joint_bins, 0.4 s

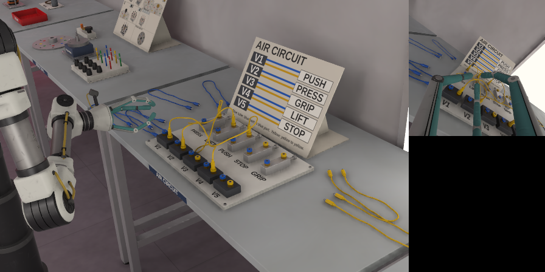R joints -2 22 -48 128 122 67 -31, 513 -50 162, 98 -12 -14, -11 -99 10, 23, tips 0 -18 199, 16 9 199, -15 9 199. Torso joints 518. Base. Camera -334 -1377 902, 55 69 -48, 76 -65 -7

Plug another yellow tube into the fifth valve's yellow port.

128 129 129 128 129 128 129 33 128 128 128 128 128 128 128 128 128 128 109 72 146
